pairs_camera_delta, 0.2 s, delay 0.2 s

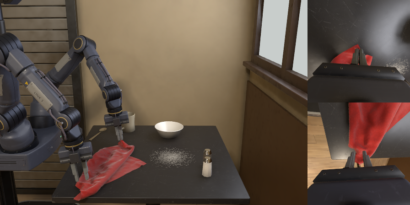R -259 268 1095, 14 95 28, 98 -17 7, 24. L -162 168 1459, 14 95 29, 98 -17 7, 2. Camera 1365, -1 -96 -29

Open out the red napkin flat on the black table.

R: position x=+50 y=-53 z=+25 rotation rx=-0.4 ry=-8.2 rz=-1.0 grip=-1 | L: position x=+0 y=+0 z=+0 grip=-2
